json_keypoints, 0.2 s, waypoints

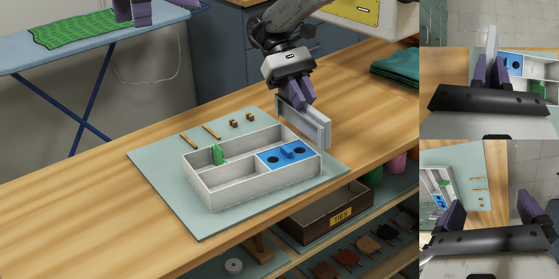R 607 -123 295, 12 12 -99, 1 -99 -12, 94. L 409 209 150, 12 78 -61, 99 -15 0, 15. Base. Camera 1010 905 640, -40 -75 -53, -84 53 -11
{"right": {"points": [592.4, -137.3, 412.9, 605.7, -66.6, 301.3, 607.4, -179.9, 288.0]}, "left": {"points": [394.2, 115.2, 224.1, 425.8, 206.2, 150.5, 391.5, 211.4, 150.3]}, "base": [0.0, 0.0, 0.000]}

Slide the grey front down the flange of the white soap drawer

{"right": {"points": [592.5, -137.4, 413.0, 605.8, -66.7, 301.3, 607.5, -179.9, 288.0]}, "left": {"points": [393.1, 115.2, 217.1, 417.6, 207.1, 143.3, 397.7, 210.1, 143.2]}, "base": [-0.2, -0.1, 0.000]}
